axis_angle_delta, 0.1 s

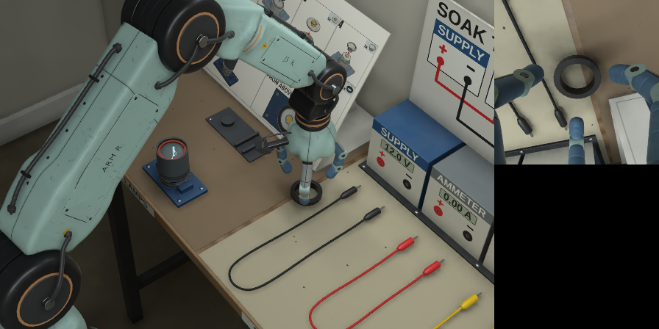R 410 -343 49, 0 0 -100, 100 -2 0, 74, tips 0 -45 147, 39 22 147, -39 23 147. Base. Camera -595 -373 1169, 67 9 -73, 14 -99 0

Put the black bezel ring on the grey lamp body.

position: 0.0 0.0 -0.5; rotation: 0.25 0.19 -0.95 0.2; gripper: 7.5; thumb: 0.0 0.0 0.0; index: 0.1 0.0 0.0; middle: 0.0 0.0 0.0
base: 0.0 0.0 0.0
